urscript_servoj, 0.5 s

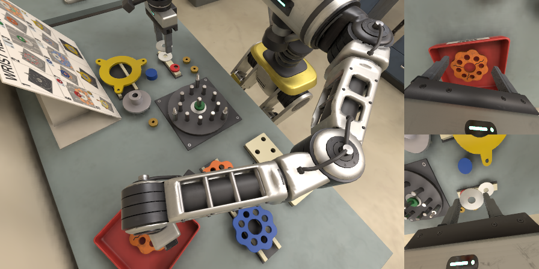R joints 101 47 -96 120 -83 88 -115, 372 -158 116, 0 0 -100, 12 -99 0, 53. L joints 86 38 -85 53 -94 90 20, 580 330 67, 0 0 -100, -8 100 0, 98. Torso joints 363. Base. Camera 547 384 566, -27 -37 -89, -89 45 8
servoj([1.7565, 0.8208, -1.6825, 2.0888, -1.4498, 1.5288, -2.0051]) # right
rq_move(133) # right
servoj([1.4927, 0.6580, -1.4853, 0.9337, -1.6447, 1.5654, 0.3544]) # left
rq_move(27) # left
set_torso([0.363])
set_base([0.000, 0.000, 0.0000])

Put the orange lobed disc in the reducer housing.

rq_move(156) # right
servoj([1.5622, 0.7255, -1.4718, 1.0679, -1.6240, 1.6468, -0.3028]) # left
set_base([0.000, 0.000, 0.0005])
